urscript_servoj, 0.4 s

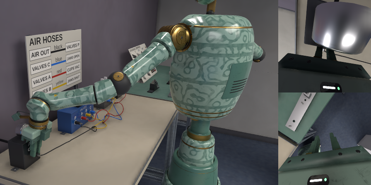R joints -20 66 4 128 71 -94 71, 337 -428 149, 30 -16 -94, -17 -98 11, 34. L joints -6 57 36 40 80 -83 -7, 191 786 59, 15 10 -98, 51 -86 -1, 13. Torso joints 433. Base. Camera -711 1077 625, 71 -63 -32, -65 -76 6
servoj([-0.3493, 1.1601, 0.0766, 2.2296, 1.2386, -1.6322, 1.2473]) # right
rq_move(176) # right
servoj([-0.1079, 0.9940, 0.6255, 0.6927, 1.3985, -1.4400, -0.1222]) # left
rq_move(224) # left
set_torso([0.433])
set_base([0.000, 0.000, 0.0000])

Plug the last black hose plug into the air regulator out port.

servoj([-0.1115, 0.9907, 0.6298, 0.6982, 1.4014, -1.4356, -0.1234]) # left
rq_move(187) # left
set_base([0.000, 0.000, -0.0004])
